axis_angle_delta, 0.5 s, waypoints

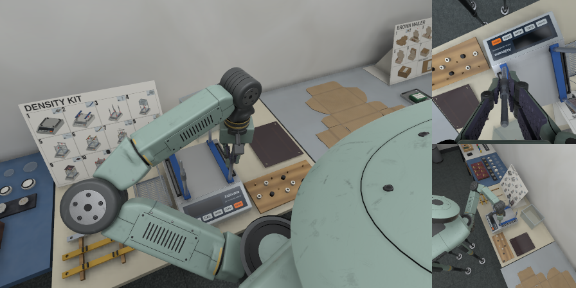R 492 -131 1010, -1 0 -100, 58 81 0, 14. Base. Camera 207 156 1542, 51 -40 -76, -60 -80 1

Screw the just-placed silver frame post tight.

position: 0.0 0.0 0.0; rotation: -0.03 0.01 -1.00 6.5; gripper: 2.9
base: 0.0 0.0 0.0
